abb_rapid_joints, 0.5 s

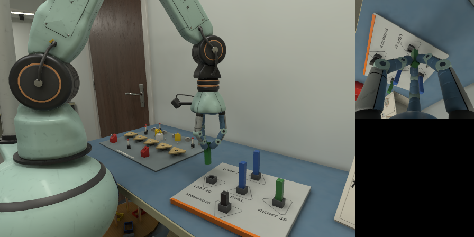R joints 29 19 126 1 33 -35, 326 -190 124, -4 -1 -100, 99 9 -4, 11, tips 0 -14 145, 13 5 147, -12 6 147. Torso joints 322. Base. Camera -153 -591 348, 66 72 -23, 73 -68 -4
MoveAbsJ [29.2,19.0,126.3,1.0,32.9,-35.4], vmax, fine, tool0;
g_MoveTo 11.1;
Set_thumb [0.0,-13.9,145.0];
Set_index [12.8,5.2,147.5];
Set_middle [-11.7,5.6,146.8];
Set_torso [321.6];
Set_base [0.0,0.0,0.0];

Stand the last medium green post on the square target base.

MoveAbsJ [31.7,22.4,126.4,-1.0,29.4,-36.2], vmax, fine, tool0;
g_MoveTo 0.0;
Set_thumb [0.0,-12.8,144.8];
Set_index [-2.4,2.3,140.2];
Set_middle [4.3,3.3,138.8];
